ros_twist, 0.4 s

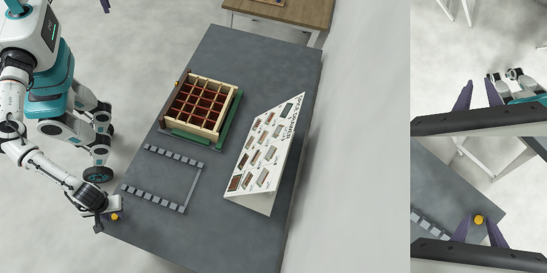R 328 -742 29, 0 0 -100, -100 0 0, 45. L 331 301 196, 0 0 -100, -9 -100 0, 34. Base. Camera 624 -1028 1021, 9 50 -86, 99 -17 0

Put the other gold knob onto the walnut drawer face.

right_twist: {linear: {x: 0.000, y: 0.002, z: -0.017}, angular: {x: 0.00, y: 0.00, z: 0.00}}
right_gripper: {position: 0.045}
left_twist: {linear: {x: 0.000, y: 0.000, z: 0.000}, angular: {x: 0.00, y: 0.00, z: 0.00}}
left_gripper: {position: 0.034}
cmd_vel: {linear: {x: 0.000, y: 0.000}, angular: {z: 0.000}}
